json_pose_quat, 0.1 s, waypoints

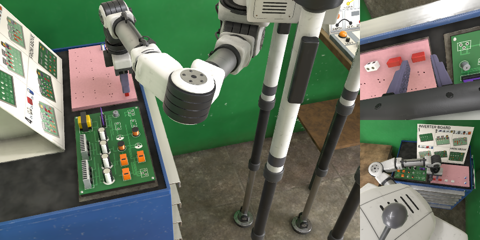R 567 42 1016, 0 0 -100, -32 95 0, 39. Base. Camera 308 914 1732, 8 -71 -70, -100 -10 -2
{"arm": {"position": [0.567, 0.042, 1.016], "rotation": [0.000, -0.165, 0.986, -0.001], "gripper": 0.039}, "base": [0.000, 0.000, 0.000]}

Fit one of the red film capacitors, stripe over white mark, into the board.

{"arm": {"position": [0.567, 0.040, 0.999], "rotation": [0.000, -0.163, 0.987, 0.002], "gripper": 0.036}}
